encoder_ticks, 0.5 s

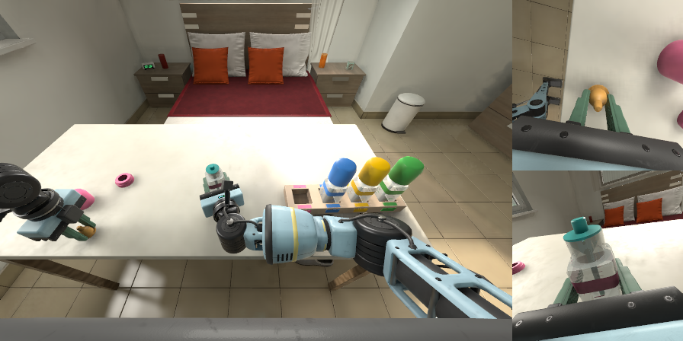R joints 82 5 -92 90 -28 -66 -90, 560 130 54, 91 37 -17, 37 -93 0, 51. L joints 92 84 -79 111 82 -76 118, 402 469 24, 0 0 -100, 100 0 0, 27. Torso joints 383. Base. Head 0 49. Camera 201 0 503, 66 0 -75, 0 -100 0
2975,2103,1000,3077,1728,1302,1025,51,3093,3008,1144,3313,2977,1183,3387,27,383,0,0,2048,2049,2601

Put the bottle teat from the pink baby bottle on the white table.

2975,2103,1000,3077,1728,1302,1025,40,3085,3001,1140,3307,2971,1193,3389,23,383,0,0,2048,2049,2601
